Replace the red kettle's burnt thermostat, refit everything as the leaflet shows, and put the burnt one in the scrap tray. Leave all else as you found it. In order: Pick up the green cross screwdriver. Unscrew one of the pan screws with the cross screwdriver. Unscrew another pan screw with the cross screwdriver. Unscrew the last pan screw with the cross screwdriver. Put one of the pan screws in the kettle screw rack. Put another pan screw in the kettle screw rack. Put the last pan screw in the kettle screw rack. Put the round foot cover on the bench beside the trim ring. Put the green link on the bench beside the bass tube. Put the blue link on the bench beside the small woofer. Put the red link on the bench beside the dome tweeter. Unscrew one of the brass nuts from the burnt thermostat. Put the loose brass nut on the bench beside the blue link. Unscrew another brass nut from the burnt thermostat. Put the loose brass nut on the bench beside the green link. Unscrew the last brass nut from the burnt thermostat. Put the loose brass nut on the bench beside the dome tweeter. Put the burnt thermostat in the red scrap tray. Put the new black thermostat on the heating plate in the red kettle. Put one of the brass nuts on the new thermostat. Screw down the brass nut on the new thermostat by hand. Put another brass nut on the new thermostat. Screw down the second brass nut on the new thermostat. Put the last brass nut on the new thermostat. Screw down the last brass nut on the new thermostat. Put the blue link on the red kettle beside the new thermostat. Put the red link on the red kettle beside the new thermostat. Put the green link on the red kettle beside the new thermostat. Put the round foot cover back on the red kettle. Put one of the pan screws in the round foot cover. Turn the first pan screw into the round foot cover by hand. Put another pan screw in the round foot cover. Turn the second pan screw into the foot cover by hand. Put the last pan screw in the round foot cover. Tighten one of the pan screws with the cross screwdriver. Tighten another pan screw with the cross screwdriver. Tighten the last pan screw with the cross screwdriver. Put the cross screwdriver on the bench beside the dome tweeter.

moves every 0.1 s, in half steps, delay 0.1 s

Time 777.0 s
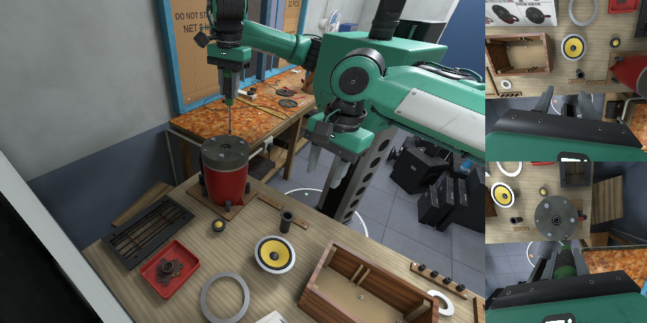C537 R497557408500600500413500550029e489523499 L552576341500600500437500577050e633540300

R502502503
R502504503
R501506504
R501506504
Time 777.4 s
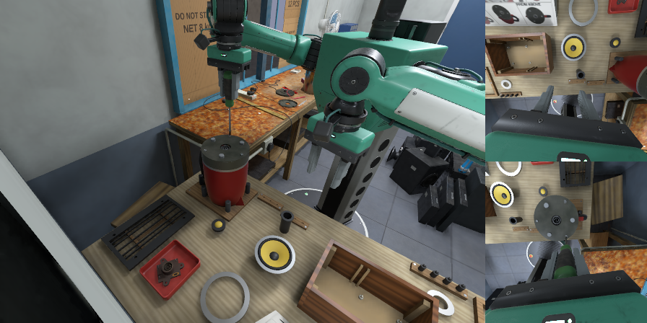C537 R497558408500600500413500550029e489523499 L552576341500600500437500577050e633540300

R502506503
R502506503
hold
hold
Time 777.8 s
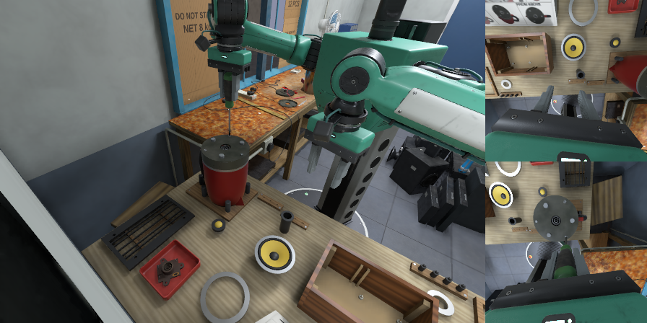C537 R497559408499600500413499550029e489524499 L552576341500600500437500577050e633540300

R501506504500532497500
R498506504499564498500
R499506506499576498500e501494504
R499506506499578498500
